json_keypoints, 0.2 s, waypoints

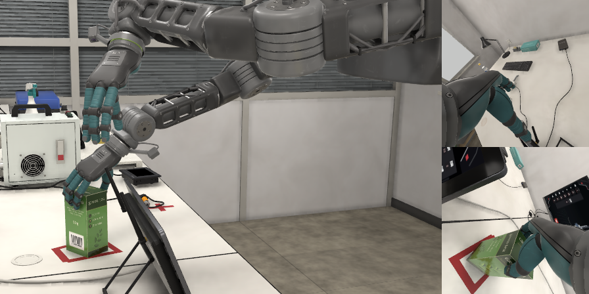R 570 -420 132, 22 -33 -92, 83 55 1, 59, tips 15 9 124, 21 83 125, 4 83 125, -13 83 122. L 586 -15 375, 0 0 -100, -55 -84 0, 96, tips 15 12 123, 21 -106 124, 4 -106 125, -13 -107 122. Base. Camera 740 995 548, -33 -92 -20, -94 34 2
{"right": {"points": [543.1, -380.5, 241.8, 537.1, -441.9, 131.6, 603.0, -398.3, 132.0], "thumb": [14.7, 9.2, 124.3], "index": [21.1, 83.1, 125.5], "middle": [3.8, 83.5, 125.1], "ring": [-12.5, 83.4, 121.7]}, "left": {"points": [585.7, -15.1, 495.0, 554.1, -63.9, 375.1, 617.6, 33.2, 374.9], "thumb": [15.0, 12.0, 123.1], "index": [21.1, -105.6, 124.2], "middle": [4.0, -106.2, 125.3], "ring": [-12.6, -106.9, 121.5]}, "base": [0.0, 0.0, 0.000]}

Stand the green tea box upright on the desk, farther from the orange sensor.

{"right": {"points": [543.3, -380.7, 242.4, 542.9, -438.5, 132.2, 597.6, -402.3, 132.6], "thumb": [13.7, 9.2, 124.3], "index": [21.1, 82.1, 125.5], "middle": [3.8, 82.5, 125.1], "ring": [-12.5, 83.4, 122.7]}, "left": {"points": [585.8, -15.0, 495.1, 554.3, -63.9, 375.2, 617.8, 33.2, 375.0]}}
